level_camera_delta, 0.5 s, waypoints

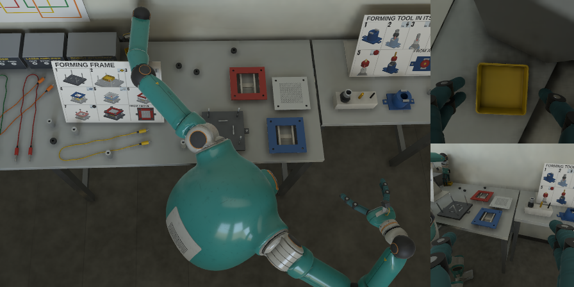R 573 1464 341, -26 45 86, 95 -4 31, 126, tips 0 -75 146, 12 74 147, -12 74 147. L -288 1743 1040, -22 97 -11, -42 0 91, 104, tips 0 61 146, 12 -60 147, -12 -60 147. Base. Camera 1784, 4 94 33, 100 -4 0

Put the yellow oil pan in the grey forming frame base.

R500500501500500500500 L499506502501501500501t500500500i500500500m500500500 B500500500
